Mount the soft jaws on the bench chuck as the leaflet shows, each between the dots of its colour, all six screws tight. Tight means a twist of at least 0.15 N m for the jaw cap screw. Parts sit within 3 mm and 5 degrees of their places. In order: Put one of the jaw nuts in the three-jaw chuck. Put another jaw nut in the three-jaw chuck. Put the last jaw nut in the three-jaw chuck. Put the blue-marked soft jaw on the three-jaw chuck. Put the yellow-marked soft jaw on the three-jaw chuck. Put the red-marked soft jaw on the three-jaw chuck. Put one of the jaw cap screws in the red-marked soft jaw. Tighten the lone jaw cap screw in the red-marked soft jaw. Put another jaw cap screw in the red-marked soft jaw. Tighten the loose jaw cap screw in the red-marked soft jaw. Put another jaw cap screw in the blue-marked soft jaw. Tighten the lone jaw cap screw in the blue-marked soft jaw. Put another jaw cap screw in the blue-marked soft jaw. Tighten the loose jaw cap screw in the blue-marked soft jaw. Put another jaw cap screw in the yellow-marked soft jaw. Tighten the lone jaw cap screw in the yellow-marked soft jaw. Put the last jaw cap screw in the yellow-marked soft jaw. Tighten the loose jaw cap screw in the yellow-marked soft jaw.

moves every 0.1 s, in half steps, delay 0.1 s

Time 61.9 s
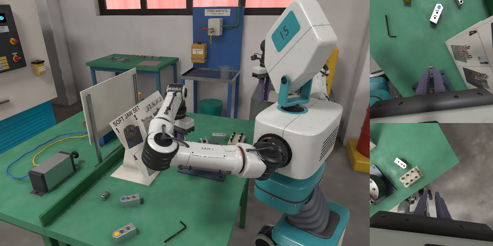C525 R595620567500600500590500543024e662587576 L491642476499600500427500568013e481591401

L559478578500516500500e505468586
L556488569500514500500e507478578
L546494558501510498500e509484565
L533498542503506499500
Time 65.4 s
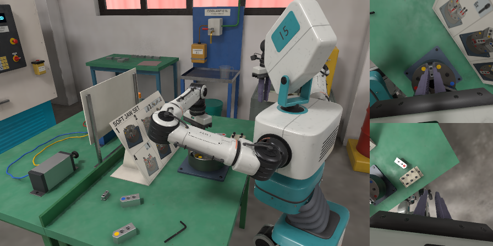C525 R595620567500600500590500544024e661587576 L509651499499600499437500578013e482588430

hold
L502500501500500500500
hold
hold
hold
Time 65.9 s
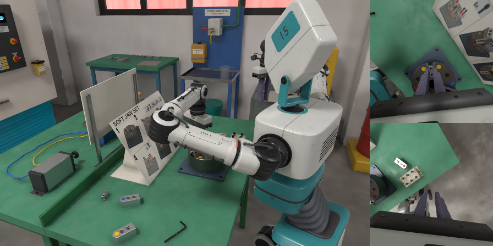C525 R595620567500600500590500543024e662587576 L509651499499600498437500577013e482588430

L500500500500500500500
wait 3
L500500500500500500514
L500500500500500500511
hold
hold
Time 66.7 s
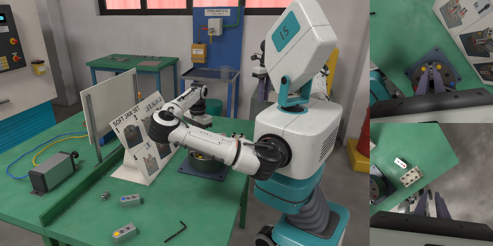C525 R595620567500600500590500543024e662587576 L509651499499600498437500578027e482588430

hold
hold
hold
hold
L502482501504500498500
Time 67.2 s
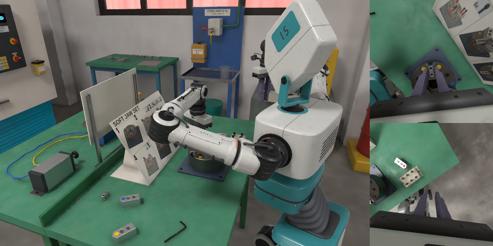C525 R595620567500600500590500543024e662587576 L509651499499600498437500577024e482588430

L496466500504500498512
L467460484501496498500
L437464469500492500500
L415470458500488500500
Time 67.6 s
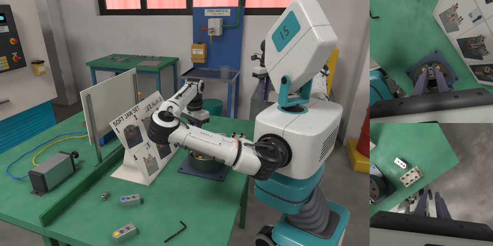C525 R595620568500600500590500543024e662587576 L505644497500600500435500576028e481587427

L406478454500486500500e495504440
L402482452500484500500e498504444
L404484450499482502500e499508450
L404488450499482502500e501508458
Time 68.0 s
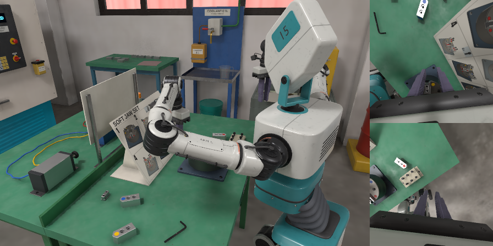C525 R595620567500600500590500543024e662587576 L482638485500600501426500567036e480589411

L402488452499482502500e502506468
L402486452499480502500e502506471
L401486451499480502500e501504479
L401486451499480502500e500504488
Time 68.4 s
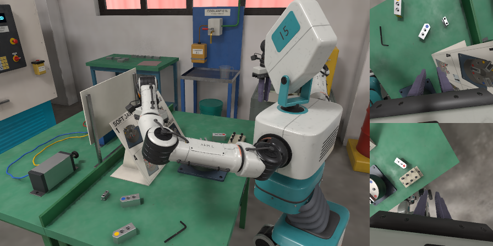C525 R595620567500600500590500544024e662587576 L460635474501600500417500556036e481590405

L402488452499480502500e500500496
L402492452499480502500e501498503
L401496454499480502500e500498512
L405512456499480502500e498500518
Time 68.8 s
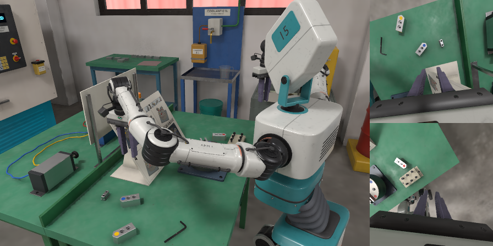C525 R595620567500600500590500543024e662587576 L442634464501600500410501544036e481590405

L408532458501482503500
L421558464500484504500
L439580473498484503500
L460588484499486502500
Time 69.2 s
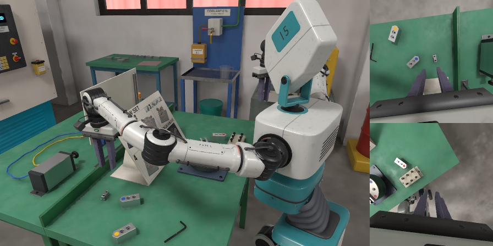C525 R595620567500600500590500543024e662587576 L424643455501600500405501532036e480592408

L479584492501490503500
L490562496501494503500
L496540500
L499518502500498500500
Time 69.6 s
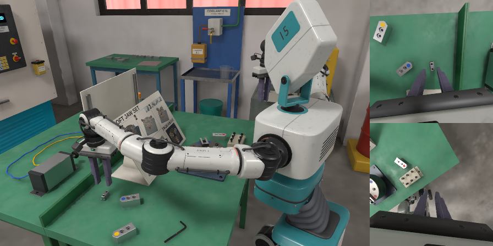C525 R595620567500600500590500543024e662587576 L419659453500600500403500525036e478601407

hold
hold
L500500500
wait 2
L500514500
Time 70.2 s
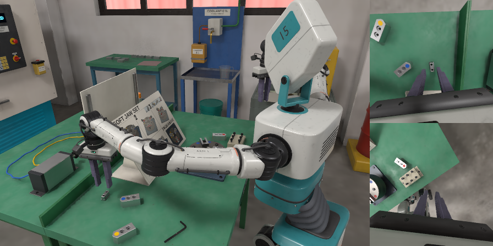C525 R595620567500600500590500543024e662587576 L419660453500600500403500525036e478601408

L498528499500502500500
L497538501
L497540501e502506497
L500534500e500506496
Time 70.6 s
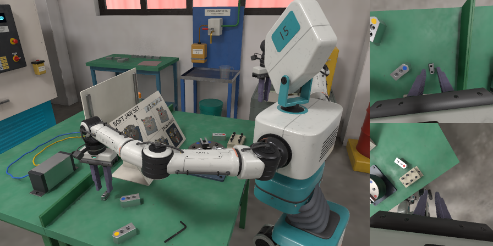C525 R595620567500600500590500543024e662587576 L419666453501600500403501525036e478603407

L500522500
L500512500
hold
hold
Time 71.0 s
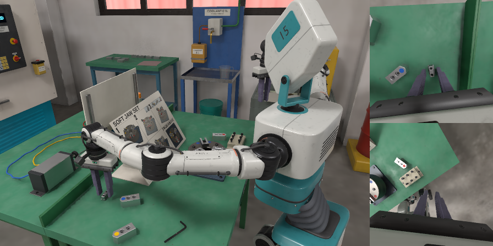C525 R595620567500600500590500544024e662587576 L419671453500600500403500525036e478604407

L500498500500502500464
hold
hold
hold
hold
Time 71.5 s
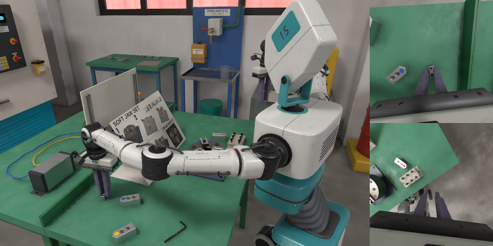C525 R595620567500600500590500543024e662587576 L419670453500600500404500526013e478604407

hold
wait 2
L500482500
L502462501
L505436503499498502500
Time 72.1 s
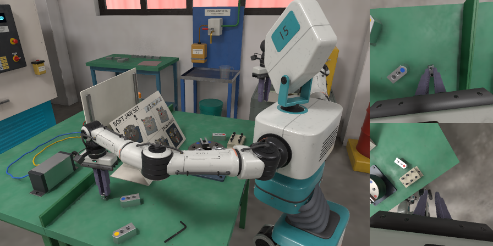C525 R595620567500600500590500543024e662587576 L419668453500600500404500526013e478604407

L514418504499494502500
L529408511500494500500
L545410515501494498500e509460489
L564424522500492500500
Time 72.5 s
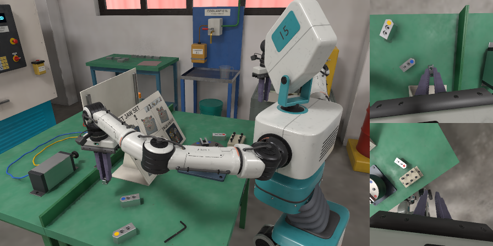C525 R595620567500600500590500543024e662587576 L423650455499600500403499523013e479598406

L582442528498492499500
L594464531499492497500
L599480535500490496500
L601492536499490497500
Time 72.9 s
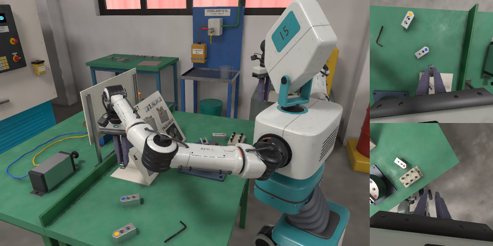C525 R595620567500600500590500543024e662587576 L442639461499600500401499516013e481593401

L602498537501490498500e504494490
L604502538501490498500e503492495
L603504539500490496500e500492507
L599504546500490496500e499488521
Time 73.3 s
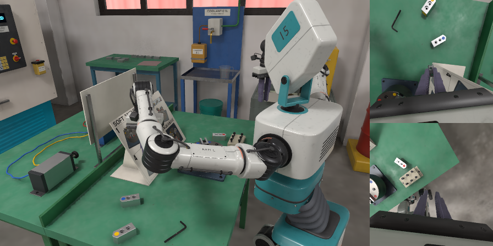C525 R595620567500600500590500544024e662587576 L464638469499600500400499509013e482592399

L597502552501490498500
L594502557501490498500
L588502566499490497500
L582504572499490497500
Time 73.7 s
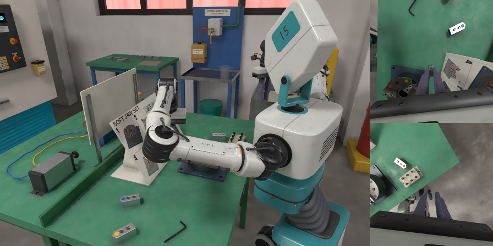C525 R595620567500600500590500543024e662587576 L484639481499600500400499501013e481588406

L577504577501490498500e507476578
L571502583503492499500e513474584
L566502587501492498500e519480590
L559504590501492498500e524486593
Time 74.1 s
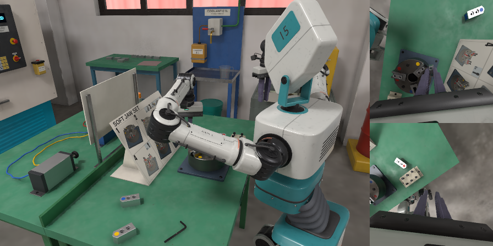C525 R595620567500600500590500544024e662587576 L500639498500600499400500494013e482583424

L551502594503492499500e530490595
L546500598502492501500e537492595
L542502598502492501500e544496592
L532504591502494501500e544504583
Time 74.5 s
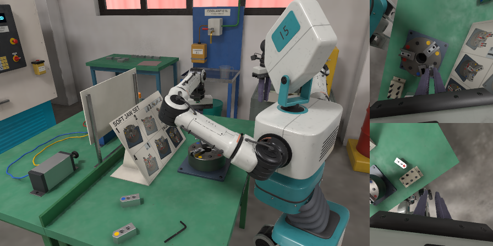C525 R595620567500600500590500543024e662587576 L512640522500600499401500487013e492581451

L524502582503496499500e543504570
L516500560
L509498539502498501500
L501500517
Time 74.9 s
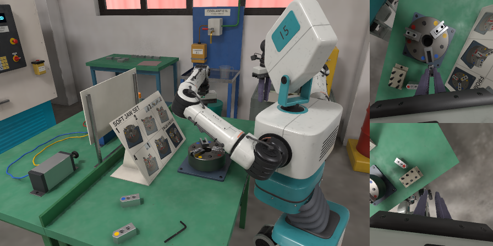C525 R595620567500600500590500543024e662587576 L516641535500600499401500485013e498581462

L500500504
hold
hold
hold
hold
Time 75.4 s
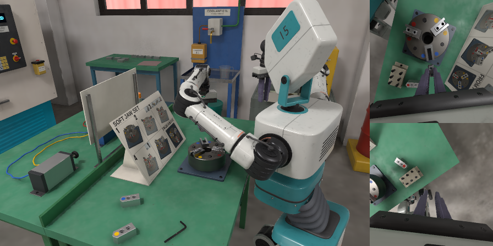C525 R595620567500600500590500544024e662587576 L516641536500600499401500484013e500582464

hold
L499516502
L499532502
L499544497
L499544494
